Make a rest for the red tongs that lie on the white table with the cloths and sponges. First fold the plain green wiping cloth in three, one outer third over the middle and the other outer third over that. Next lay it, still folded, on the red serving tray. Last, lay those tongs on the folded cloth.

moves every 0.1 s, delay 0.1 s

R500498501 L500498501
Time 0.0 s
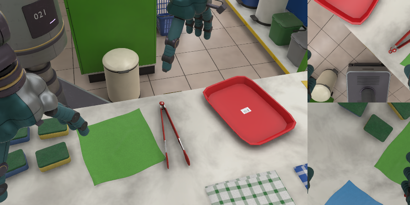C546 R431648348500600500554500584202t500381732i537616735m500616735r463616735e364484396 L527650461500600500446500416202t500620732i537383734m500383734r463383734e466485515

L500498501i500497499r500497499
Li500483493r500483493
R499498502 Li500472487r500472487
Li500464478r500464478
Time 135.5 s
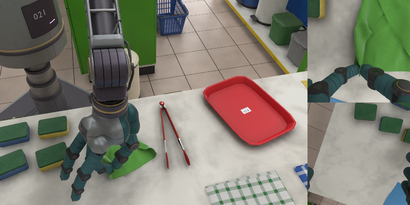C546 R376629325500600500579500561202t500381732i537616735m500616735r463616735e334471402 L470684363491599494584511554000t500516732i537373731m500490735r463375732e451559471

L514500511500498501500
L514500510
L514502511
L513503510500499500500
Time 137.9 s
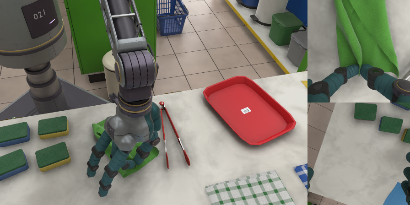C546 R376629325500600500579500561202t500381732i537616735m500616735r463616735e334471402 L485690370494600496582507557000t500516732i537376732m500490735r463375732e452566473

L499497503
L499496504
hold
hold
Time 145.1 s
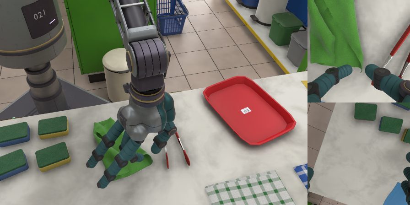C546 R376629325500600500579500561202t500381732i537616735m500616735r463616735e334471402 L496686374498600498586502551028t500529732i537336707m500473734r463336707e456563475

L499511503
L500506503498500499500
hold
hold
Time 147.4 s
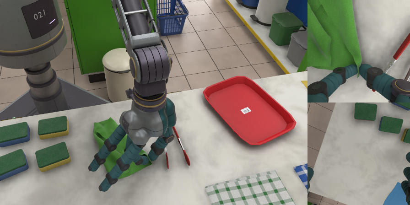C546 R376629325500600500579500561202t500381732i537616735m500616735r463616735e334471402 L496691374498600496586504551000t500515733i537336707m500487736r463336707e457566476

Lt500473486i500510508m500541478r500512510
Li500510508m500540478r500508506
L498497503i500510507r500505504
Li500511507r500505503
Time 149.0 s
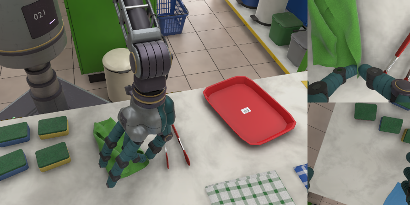C546 R376629325500600500579500561202t500381732i537616735m500616735r463616735e334471402 L494687373495600495587507549000t500514733i537375732m500488735r463369729e458563477

L485491496501502501500r500505502
L485492496501502500500r500504501
L484494496
L484496496500501499500
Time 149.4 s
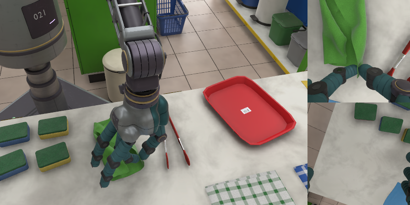C546 R376629325500600500579500561202t500381732i537616735m500616735r463616735e334471402 L489684371494600496588507547000t500514733i537375732m500488735r463375732e455562474

L484497496500501499500
L484498495
L484499495500501499500
L484502496500501499500
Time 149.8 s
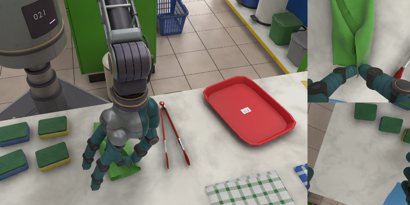C546 R376629325500600500579500561202t500381732i537616735m500616735r463616735e334471402 L482683367495600497589506546000t500514733i537375732m500488735r463376732e451562472

L484503496500502499500
L485504497500502499500
L489502499
L494500501
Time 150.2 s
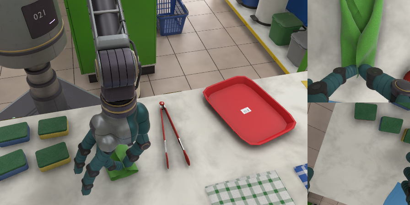C546 R376629325500600500579500561202t500381732i537616735m500616735r463616735e334471402 L477685365497600497590504544000t500514733i537375732m500488735r463376732e448563470

L498498502
L499498503499500500500
hold
L499497503
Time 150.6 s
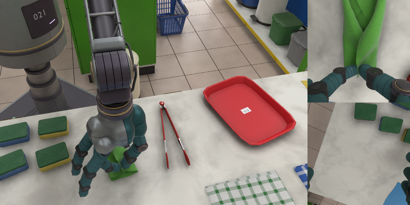C546 R376629325500600500579500561202t500381732i537616735m500616735r463616735e334471403 L476686365497600497590504543000t500514733i537375732m500488735r463376732e447563469

hold
hold
hold
L496500501
L493503499500500499500
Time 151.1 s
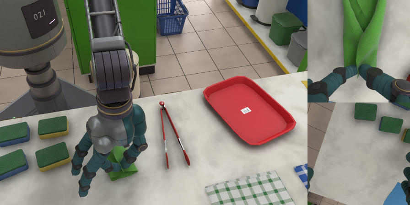C546 R376629325500600500579500561202t500381732i537616735m500616735r463616735e334471402 L476686365497600497590504543000t500514733i537375732m500488735r463376732e448562470

L490506499500500498500
L491506499
L495503501
hold
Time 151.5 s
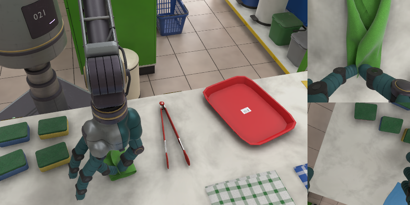C546 R376629325500600500579500561202t500381732i537616735m500616735r463616735e334471402 L473689363499600497590502544000t500514733i537375732m500488735r463376732e445564468

hold
hold
hold
Lt500476488i500497499m500535481r500496499
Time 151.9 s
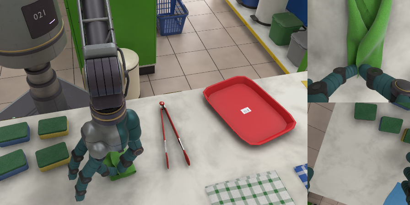C546 R376629325500600500579500561202t500381732i537616735m500616735r463616735e334471403 L473689363499600497590502544000t500514733i537375732m500488735r463376732e445564468

Lt500489493i500482490m500519490r500483491
L499498502t500504498i500478488m500499498r500468481
Lt500509500i500472482m500491500r500473482
Lt500509500i500476483m500490500r500480486
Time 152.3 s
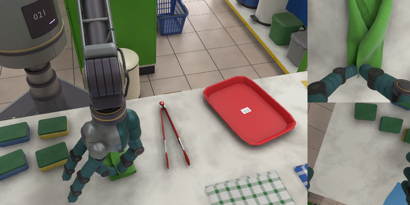C546 R376629325500600500579500561202t500381732i537616735m500616735r463616735e334471402 L473689363499600497590503544001t500516731i537356722m500487734r463351719e445564468

Lm500492501r500489491
Lt500502500m500498500
hold
Lr500495495
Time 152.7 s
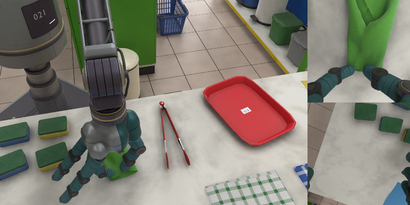C546 R376629325500600500579500561202t500381732i537616735m500616735r463616735e334471402 L473689363499600497590503544017t500524732i537336707m500479734r463340711e445565468

L497498502499500501500
L495499501
L492499500499500501500
L489499499r500494494
L488499498499500500500
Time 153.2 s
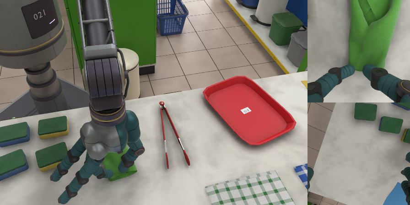C546 R376629325500600500579500561202t500381732i537616735m500616735r463616735e334471402 L472690362498600496590504544016t500524732i537336707m500479734r463340711e445565468

L487499498
L487498497r500494494
L487497497
L487496497
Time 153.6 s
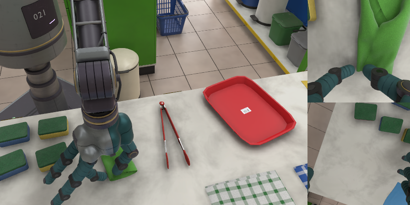C546 R376629325500600500579500561202t500381732i537616735m500616735r463616735e334471402 L467690360498600496590504544016t500524732i537336707m500479734r463340710e443565467

L489491498
L491484499501500499500
L496477503502500499500
L500476510503500499500
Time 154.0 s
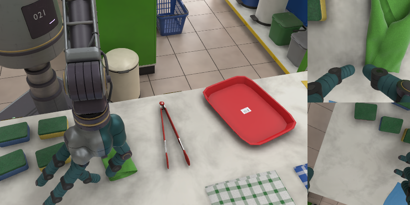C546 R376629325500600500579500561202t500381732i537616735m500616735r463616735e334471403 L463688358498600496590503544016t500524732i537336707m500479734r463340710e440564466

L507476516503499499500
L510477520
L510479520501499500500e519481509
L509482519
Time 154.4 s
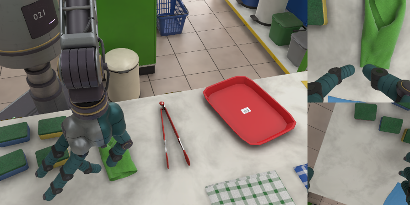C546 R376629325500600500579500561202t500381732i537616735m500616735r463616735e334471402 L465679363500600499590500544016t500523732i537336707m500479734r463340710e444553467

L506487514
hold
hold
hold
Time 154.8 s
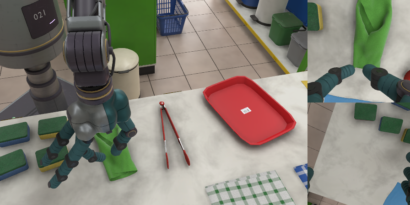C546 R376629325500600500579500561202t500381732i537616735m500616735r463616735e334472402 L468674367500600499589500545016t500523732i537336707m500479734r463340710e451545472

hold
hold
hold
hold
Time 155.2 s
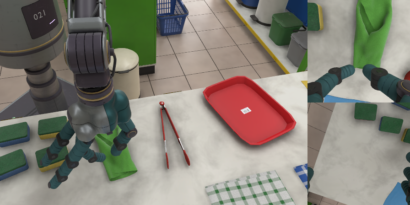C546 R376629325500600500579500561202t500381732i537616735m500616735r463616735e334471403 L468675367500600500589500545016t500523732i537336707m500479734r463340710e451546471

L500498502
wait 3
L504503503t500506500m500494500
L508508505500501500500t500512500m500488500
L511512506500502501500
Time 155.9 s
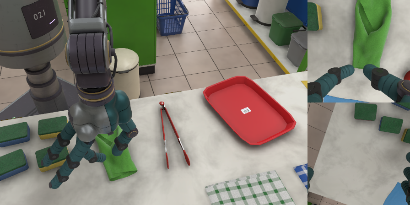C546 R376629325500600500579500561202t500381732i537616735m500616735r463616735e334471403 L469677368500600500590500544027t500529732i537336707m500473734r463340710e451548471

L511513506499502501500
L509513505499501501500
L508513505499501501500
L505514504t500501500
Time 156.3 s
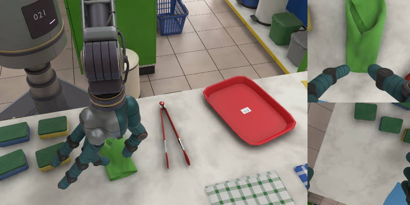C546 R376629325500600500579500561202t500381732i537616735m500616735r463616735e334471403 L473682369498600500590502543040t500535732i537336707m500467734r463340710e452552472

L504515503
L501514502499500499500
L499512502
L499508502
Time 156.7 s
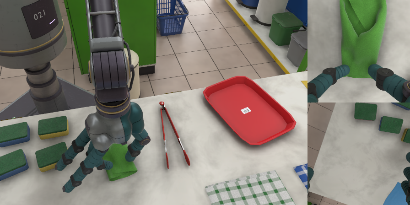C546 R376629325500600500579500561202t500381732i537616735m500616735r463616735e334471403 L474689370497600500591503542040t500536732i537336707m500467734r463340710e451559472

L499506502
L499503502
hold
hold
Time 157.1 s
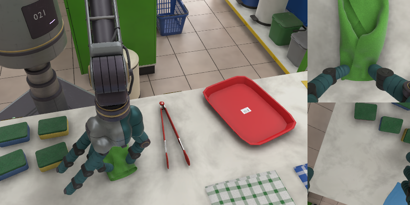C546 R376629325500600500579500561202t500381732i537616735m500616735r463616735e334471403 L474691370498600499591502542040t500536732i537336707m500467734r463340710e451561471

L499499502
hold
Lt500496500m500504500r500496496
hold
Lt500496500m500504500
Lt500496500m500504500
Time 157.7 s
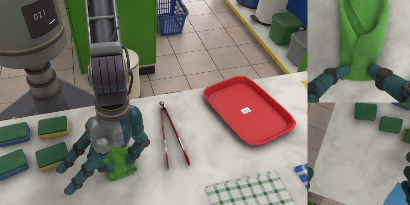C546 R376629325500600500579500561202t500381732i537616735m500616735r463616735e334472403 L474691370498600499591502542035t500533732i537336707m500470734r463341711e451561471

Lt500496500m500504500
Lt500496500m500504500
Lt500496500m500504500
Lt500496500m500504500
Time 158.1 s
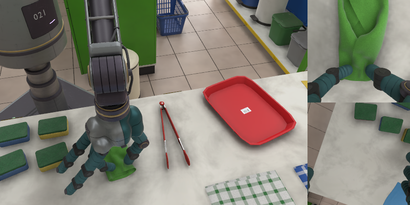C546 R376629325500600500579500561202t500381732i537616735m500616735r463616735e334472403 L474691370498600499591502542026t500529731i537336707m500474734r463341712e451561471

Lt500496500m500504500
Lt500496500m500504500
Lm500504500
Lt500496500m500505500
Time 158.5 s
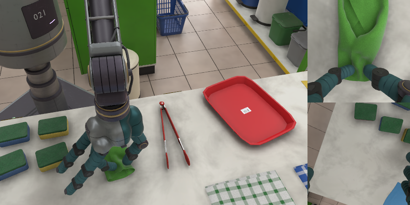C546 R376629325500600500579500561202t500381732i537616735m500616735r463616735e334472403 L474691370498600499591502542017t500525731i537336707m500479734r463341712e451561471

Lm500505500
Lt500497501m500505500
Lt500497501m500505500
Lt500496500m500505500
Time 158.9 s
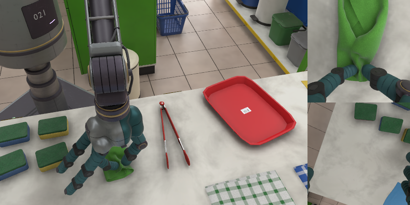C546 R376629325500600500579500561202t500381732i537616735m500616735r463616735e334472403 L474691370498600499591502542008t500521731i537336707m500485734r463341712e451561471

Lt500495500m500505500
Lt500495500m500505500
Lt500495500m500506500
Lt500499500m500503499
Lt500489496i500503502m500518492r500497497
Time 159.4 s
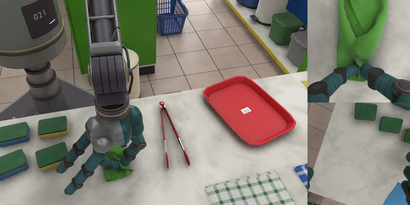C546 R376629325500600500579500561202t500381732i537616735m500616735r463616735e334472403 L474691370498600499591502542000t500517733i537336707m500488736r463341712e451561471

Lt500480491i500507506m500532484r500502501
Lt500473487i500510508m500541477r500506505
Li500510508r500508506
L499499502i500510508r500506504
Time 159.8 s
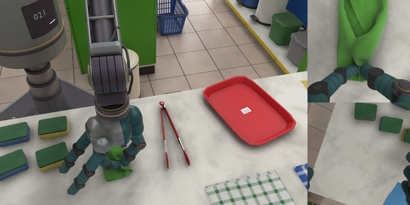C546 R376629325500600500579500561202t500381732i537616735m500616735r463616735e334472403 L474691370498600499591502542000t500516732i537345714m500489736r463350718e451561471

Li500510507r500505503
Li500511507r500501500
Li500511507r500497498
Li500511506r500495497
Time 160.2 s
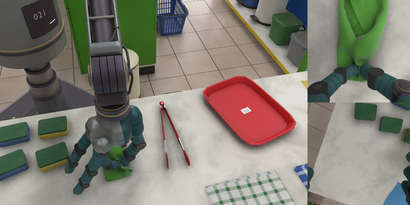C546 R376629325500600500579500561202t500381732i537616735m500616735r463616735e334472403 L474691370498600499591502542000t500516732i537358723m500489736r463363728e451561471

Lt500474488i500509505m500540478r500493495
L499498502t500485492i500497498m500525485r500493495
L499497502500500499500t500506497i500480487m500497495r500488492
L498497501t500520500i500471480m500478499r500476482
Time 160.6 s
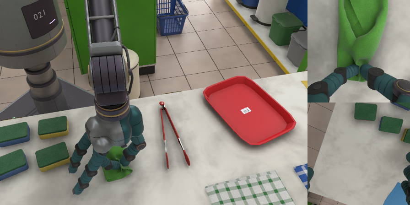C546 R376629325500600500579500561202t500381732i537616735m500616735r463616735e334472403 L474691370498600499591502542000t500516732i537363726m500489735r463361726e451561471

L498496501500500499500t500524501i500479485m500474500
L498496501501500499500i500489491m500478502r500487490
L498497501t500508501m500492501r500494494
L496498501t500502500r500496496
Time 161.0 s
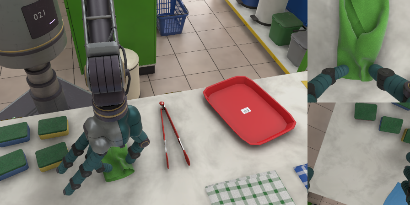C546 R376629325500600500579500561202t500381732i537616735m500616735r463616735e334471403 L474691369499600500591500542046t500538732i537337708m500464734r463340710e450560471

L497497501
Lt500499500
L498497501
hold
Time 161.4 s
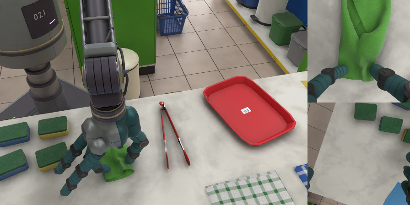C546 R376629325500600500579500561202t500381732i537616735m500616735r463616735e334471403 L473690369500600500591500542047t500539732i537336707m500464735r463336707e449561470

L498498502
hold
hold
hold
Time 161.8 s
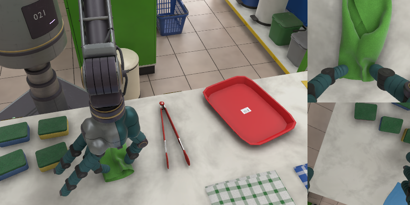C546 R376629325500600500579500561202t500381732i537616735m500616735r463616735e334471403 L473691369500600500591500542046t500538732i537336707m500464735r463336707e449560470

L500494502t500494500m500506500
L501490501499500500500t500489500m500511500
L502487501t500488500m500512500
L502488501499500501500t500492500m500507500
L504490501t500491497i500502502m500514495r500504503
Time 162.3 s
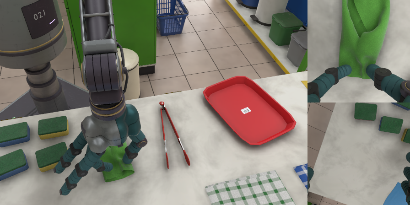C546 R376629325500600500579500561202t500381732i537616735m500616735r463616735e334471403 L473688368500600500591500542028t500530732i537336707m500473735r463336707e450558471

L506491501500500502500t500498500i500500499m500502500r500499500
L507494502500500502500t500498500i500500499m500502500r500499499
L508498503499500502500t500491497i500503503m500513495r500504504
L505503503t500499501i500498499m500500501r500499499
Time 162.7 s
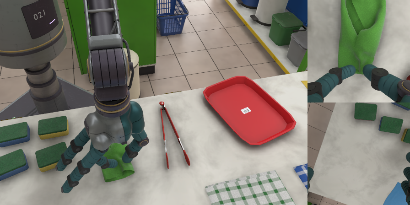C546 R376629325500600500579500561202t500381732i537616735m500616735r463616735e334472403 L475685368497600499591503542016t500524731i537337708m500480734r463337707e450559471

L502507503t500498500i500501501m500502500r500499500
L499508501t500492497i500504503m500510496r500506505
L499507501t500501501i500498498m500496502r500498499
L499506502i500494494
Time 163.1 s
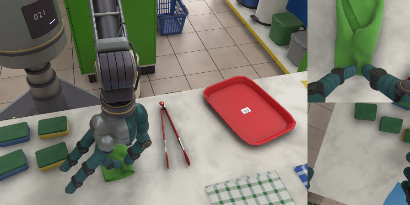C546 R376629325500600500579500561202t500381732i537616735m500616735r463616735e334471403 L477689368496600499591504542000t500517729i537343713m500491730r463341711e449564471

L499506503i500494494
L500503503i500494494
Li500494494m500499500
Li500493494
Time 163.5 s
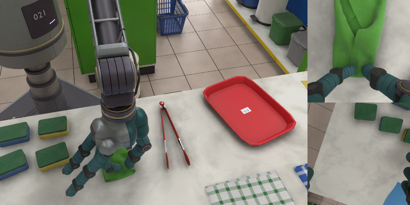C546 R376629325500600500579500561202t500381732i537616735m500616735r463616735e334471403 L477691368496600499591504542012t500521732i537343713m500481735r463336707e449565470

hold
Li500494494
L497494503500500499500i500497497
L494487503501500498500
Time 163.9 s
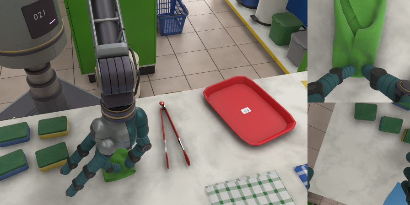C546 R376629325500600500579500561202t500381732i537616735m500616735r463616735e334471403 L477691368497600499591504542012t500521732i537337708m500481734r463336707e449565470

L487484502501500497500i500494495
L480488503501500497500i500495495
L478497504501500498500i500498498
L481504504501500498500
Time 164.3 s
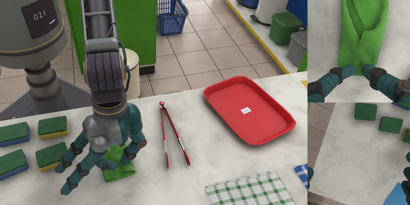C546 R376629325500600500579500561202t500381732i537616735m500616735r463616735e334472403 L473687368500600499591500542012t500521732i537336707m500481734r463336707e449557470

L488508503
L493509502501500500500
L498505502
L499501502
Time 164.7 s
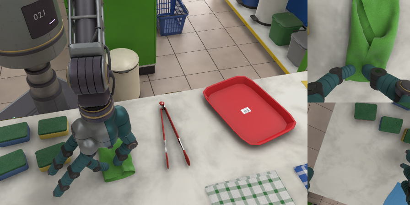C546 R376629325500600500579500561202t500381732i537616735m500616735r463616735e334472403 L468691369503600501591497542012t500521732i537336707m500481734r463336707e447557469

hold
hold
Lt500501500
Lt500513500
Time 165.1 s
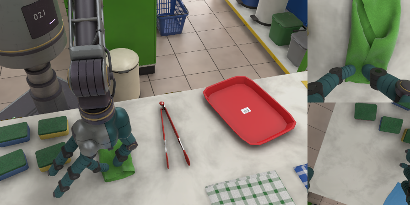C546 R376629325500600500579500561202t500381732i537616735m500616735r463616735e334471403 L468691369502600501591498542012t500521732i537336707m500481734r463336707e447558469

hold
Lt500513500
Lt500515500
Lt500516500
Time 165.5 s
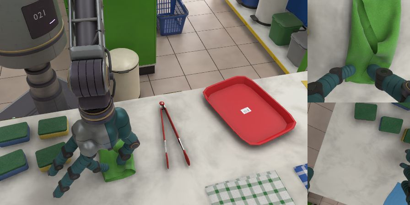C546 R376629325500600500579500561202t500381732i537616735m500616735r463616735e334471403 L468691369502600501591498542026t500535732i537336707m500481734r463336707e447558469

Lt500515500
hold
hold
hold
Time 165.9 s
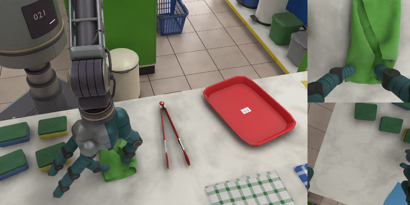C546 R376629325500600500579500561202t500381732i537616735m500616735r463616735e334471403 L468691369502600501591498542042t500551732i537336707m500481734r463336707e447558469

hold
Lt500516500
Lt500523500
Lt500523500
hold
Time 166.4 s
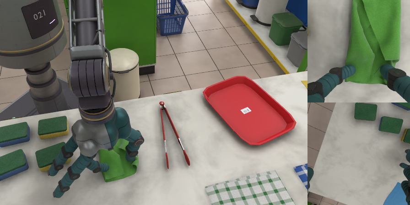C546 R376629325500600500579500561202t500381732i537616735m500616735r463616735e334471403 L468691369502600501591498542062t500571732i537336707m500481734r463336707e447558469

hold
hold
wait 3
L500498502499500501500
L500499502499500502500
